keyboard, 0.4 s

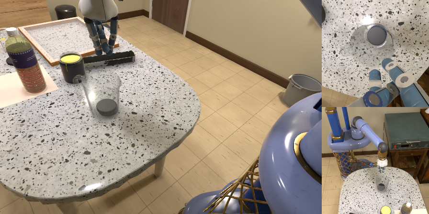R -143 267 521, -5 100 8, 52 10 -85, 27, tips 0 33 130, 13 12 155, -11 6 155. Camera 530, 6 68 73, 100 -9 0

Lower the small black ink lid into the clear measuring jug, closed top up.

> d6 r5 s3 z2 middle 1 -1 0
